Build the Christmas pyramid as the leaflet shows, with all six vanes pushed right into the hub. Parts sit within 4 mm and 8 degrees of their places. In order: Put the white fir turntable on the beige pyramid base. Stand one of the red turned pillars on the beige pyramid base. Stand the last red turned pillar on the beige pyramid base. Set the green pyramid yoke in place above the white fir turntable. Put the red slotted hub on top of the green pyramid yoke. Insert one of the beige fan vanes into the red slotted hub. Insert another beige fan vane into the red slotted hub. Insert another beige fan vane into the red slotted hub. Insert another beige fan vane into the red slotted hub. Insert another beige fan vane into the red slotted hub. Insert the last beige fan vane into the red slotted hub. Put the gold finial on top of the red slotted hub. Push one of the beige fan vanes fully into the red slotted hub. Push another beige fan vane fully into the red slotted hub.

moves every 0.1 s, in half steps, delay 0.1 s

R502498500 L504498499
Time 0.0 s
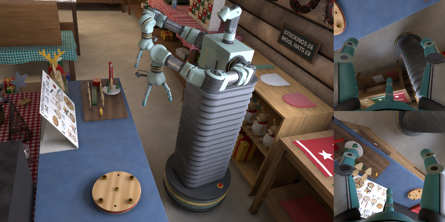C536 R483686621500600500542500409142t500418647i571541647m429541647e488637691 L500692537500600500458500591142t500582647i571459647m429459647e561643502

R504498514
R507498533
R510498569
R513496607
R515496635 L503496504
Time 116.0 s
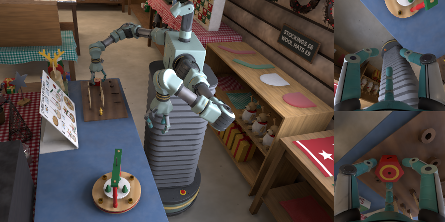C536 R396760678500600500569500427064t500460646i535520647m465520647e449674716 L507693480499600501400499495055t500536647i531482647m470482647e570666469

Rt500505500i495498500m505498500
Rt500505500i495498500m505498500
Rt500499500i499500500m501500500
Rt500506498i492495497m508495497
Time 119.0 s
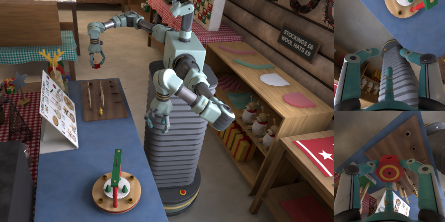C536 R396725678500600500568500427052t500467646i530517646m470517646e452656720 L507693480499600501400499495055t500536647i531482647m470482647e570666469

B499513508
B498528516
R505494491 B496542525
B495552531
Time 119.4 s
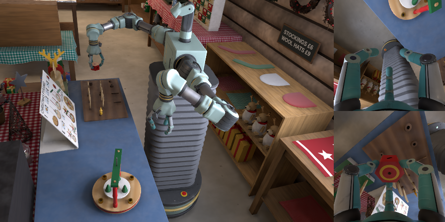C536 R395726670501600499570499429052t500467646i530517646m470517646e451656714 L512691475499600499400499492055t500536647i531482647m470482647e574666465

B494557535
B494558534
L501494506500500500500 B494553532
R500502514498500500500m520487492 B496544526
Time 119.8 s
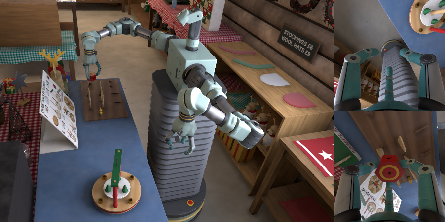C536 R398724630500600501577500436052t500467646i530517646m470517646e448656684 L532693447498600501402499482055t500536647i531482647m470482647e593666448

B497530519
B499515510
B500509506
L497494510 B501516510
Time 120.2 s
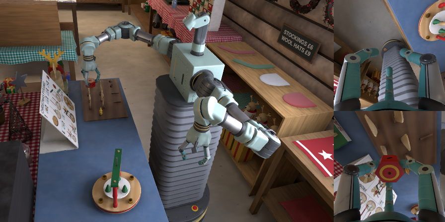C536 R400725614500600500580500440052t500466646i530517646m470517646e448656667 L543693437498600501402499478055t500536647i531482647m470482647e605666438

B502531518
B503544526
B504553530
B503557533
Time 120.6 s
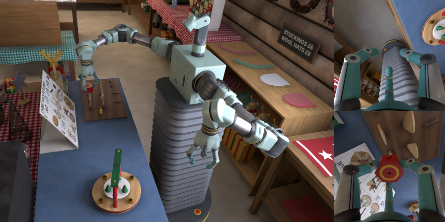C536 R400726596500600499583499444052t500466646i530517646m470517646e446656651 L552692427499600500404499473055t500536647i531482647m470482647e614666431

B503556533
B503550530
B503539524
B501526516
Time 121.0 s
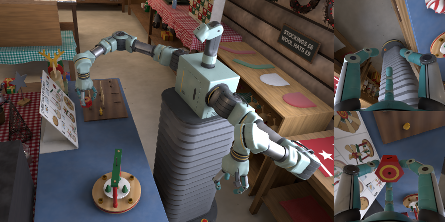C536 R406724559500600501587501452052t500466646i530517646m470517646e446656621 L572693404498600501407499464055t500536647i531482647m470482647e633666416

B500512508
hold
hold
hold
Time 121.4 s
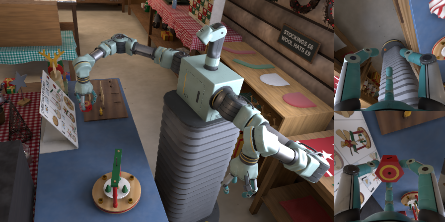C536 R407725553500600500588500453052t500466646i530517646m470517646e447656611 L577692402498600500407499463055t500536647i531482647m470482647e639666411

hold
Ri481487492
hold
hold
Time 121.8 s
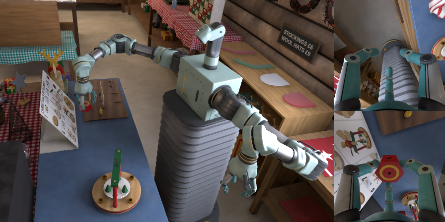C536 R407725553500600500588500453052t500466646i530517646m470517646e446656611 L576693401499600500407499463055t500536647i531482647m470482647e639666411

hold
hold
hold
hold
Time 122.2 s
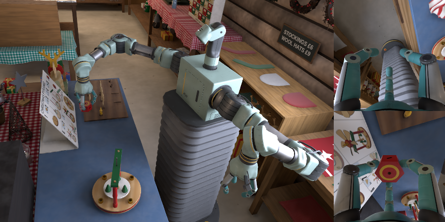C536 R407725553500600500588500453052t500466646i530516646m470517646e446656611 L577693401499600500407499463055t500536647i531482647m470482647e639666411

hold
R509482491500498500500
R517468477500496500500
R533452445500492500500
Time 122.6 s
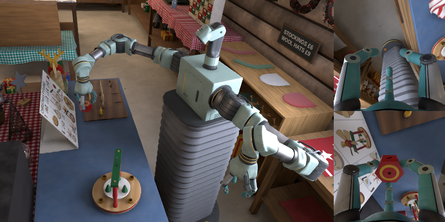C536 R407724552500600500589500454052t500466646i530516646m470517646e446656611 L576693401499600500407499463055t500536647i531482647m470482647e639666411

R549448415500488500500
R562450391500484500500
R568456380500482500500
R572460375500482500500
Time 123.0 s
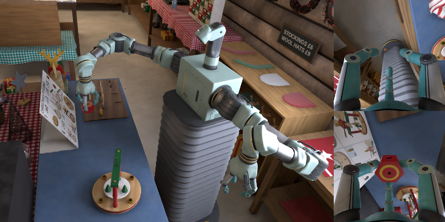C536 R414717540500600500591500459052t500466646i530516646m470517646e445652605 L576693402499600500407499463055t500536647i531482647m470482647e639666411

R573464373500482500500
R574466375500482500500
R572466375498482500500
R572466375498482500500
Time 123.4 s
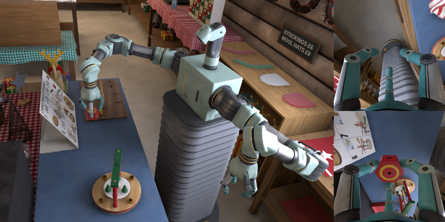C536 R425712519500600500595500469052t500466646i530516646m470517646e442649590 L576693401499600500407499463055t500536647i531482647m470482647e639666411

R572464375498482500500
R572466375500482500500
R572466375500482500500
R572466375498482500500
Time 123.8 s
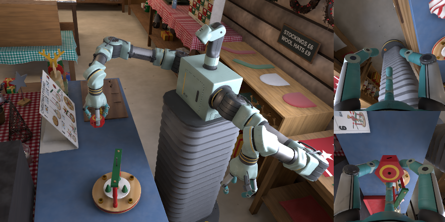C536 R436707499500600500598500478052t500466646i530516646m470517646e442645572 L577693401499600500407499463055t500536647i531482647m470482647e639666411

R572464375498482500500
R572466377498482500500
R574466377500482500500
R574466377498482500500i481488493m519486492
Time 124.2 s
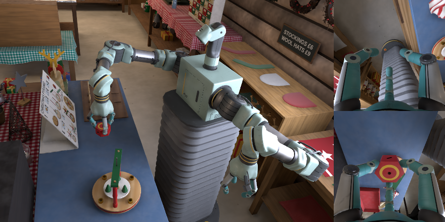C536 R446702479500600500599500487052t500466646i530516646m470517646e447642553 L577693401499600500407499463055t500536647i531482647m470482647e639666411

R572464375498482500500
R570468377498482500500
R569474382500484500500
R564490392500484502500
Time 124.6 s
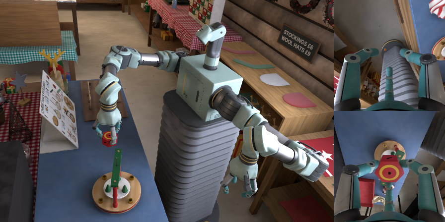C536 R457697459500600500600500497052t500466646i530516646m470517646e457639533 L577693401499600500407499463055t500536647i531482647m470482647e639666411

R558504405498486502500
R541518434
R525526460498494500500
hold
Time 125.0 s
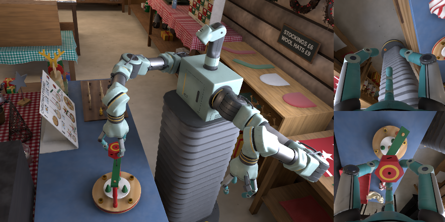C536 R466698444499600500600501504052t500466646i530516646m470517646e470640516 L577693401498600500407499463055t500536647i531482647m470482647e639666411

R504512497
hold
hold
hold
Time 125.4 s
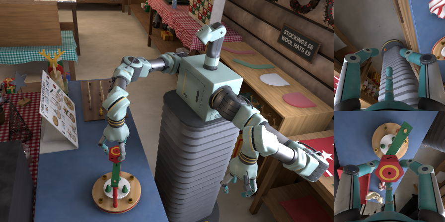C536 R466700442500600500600500505052t500466646i530516646m470517646e472642514 L576693401499600500407499463055t500536647i531482647m470482647e639666411

hold
hold
hold
hold
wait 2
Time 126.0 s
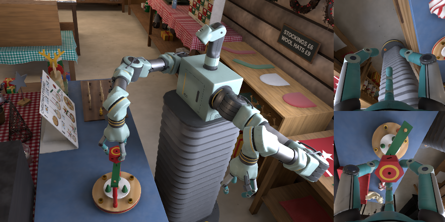C536 R466700442500600500600500505052t500466646i530516646m470517646e472642514 L577693401499600500407499463055t500536647i531482647m470482647e639666411

R501496506
hold
R501496508
hold
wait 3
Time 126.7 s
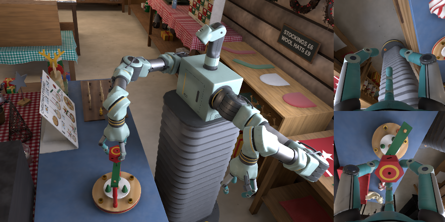C536 R466700443499600500600501505052t500466646i530516646m470517646e471642514 L577693401499600500407499463055t500536647i531482647m470482647e639666411

R501500510
R500504514
R498508516
R500508514
R499506510
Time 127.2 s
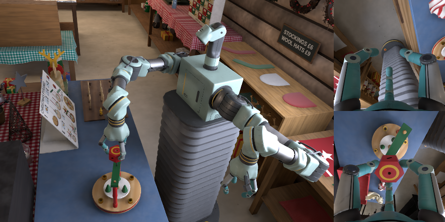C536 R466701444499600500600501505052t500466646i530516646m470517646e470642515 L577693401498600500407499463055t500536647i531482647m470482647e639666411

hold
hold
R503498504
hold
